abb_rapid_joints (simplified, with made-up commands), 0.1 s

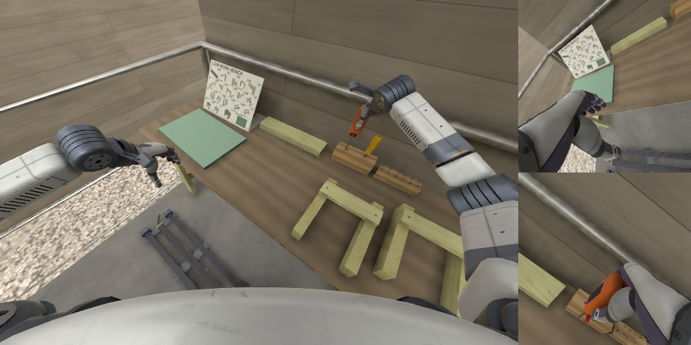R joints 61 47 -48 79 35 -73 56, 712 -401 264, 15 3 -99, 84 -53 11, 38, tips 14 12 127, 21 67 129, 3 64 125, -10 43 56, -21 42 51. L joints 39 76 -41 129 61 -65 36, 468 291 250, 0 0 -100, -97 26 0, 82, tips 15 2 125, 21 -95 126, 4 -95 126, -12 -95 122, -28 -94 107. Torso joints 739. Base. Head 0 52. Camera 125 0 684, 62 0 -79, 0 -100 0
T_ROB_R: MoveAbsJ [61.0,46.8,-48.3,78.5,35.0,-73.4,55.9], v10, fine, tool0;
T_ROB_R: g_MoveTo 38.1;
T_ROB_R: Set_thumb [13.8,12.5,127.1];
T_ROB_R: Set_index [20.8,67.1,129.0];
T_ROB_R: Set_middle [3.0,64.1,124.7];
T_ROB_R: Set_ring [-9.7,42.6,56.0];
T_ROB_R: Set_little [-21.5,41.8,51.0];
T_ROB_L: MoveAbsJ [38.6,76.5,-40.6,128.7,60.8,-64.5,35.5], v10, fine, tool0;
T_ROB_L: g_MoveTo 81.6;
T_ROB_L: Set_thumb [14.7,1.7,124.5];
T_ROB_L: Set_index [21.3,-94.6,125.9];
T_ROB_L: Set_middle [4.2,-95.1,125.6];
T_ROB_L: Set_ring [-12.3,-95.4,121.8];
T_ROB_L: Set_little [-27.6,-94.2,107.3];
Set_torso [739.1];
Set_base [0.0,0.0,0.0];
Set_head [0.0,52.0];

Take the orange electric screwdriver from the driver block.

T_ROB_R: MoveAbsJ [62.7,44.0,-48.8,71.5,31.8,-72.6,56.9], v300, fine, tool0;
T_ROB_R: g_MoveTo 23.1;
T_ROB_R: Set_thumb [13.8,35.6,125.1];
T_ROB_R: Set_index [20.4,56.9,127.8];
T_ROB_R: Set_middle [4.3,50.5,116.7];
T_ROB_R: Set_ring [-9.8,42.7,55.8];
T_ROB_R: Set_little [-21.5,41.2,50.8];
T_ROB_L: MoveAbsJ [38.5,76.7,-40.5,128.7,60.9,-64.3,35.5], v10, fine, tool0;
T_ROB_L: Set_index [21.3,-94.7,125.9];
T_ROB_L: Set_middle [4.2,-95.3,125.6];
T_ROB_L: Set_ring [-12.3,-95.6,121.8];
T_ROB_L: Set_little [-28.0,-96.3,106.3];
Set_base [-0.2,-0.2,0.0];
Set_head [-0.2,52.0];
